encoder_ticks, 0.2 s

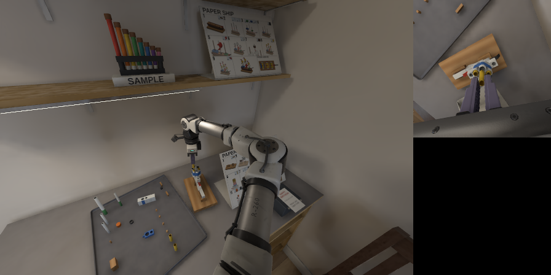R joints 34 106 -98 82 107 -85 129, 820 71 211, -1 -1 -100, 99 12 -1, 10. Torso joints 683. Base. Head 0 31. Camera 260 0 697, 85 0 -52, 0 -100 0
2430,3256,930,2978,3271,1080,3515,10,683,0,0,2048,2047,2405

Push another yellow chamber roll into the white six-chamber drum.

2436,3249,933,2986,3267,1093,3518,7,683,0,0,2048,2049,2404
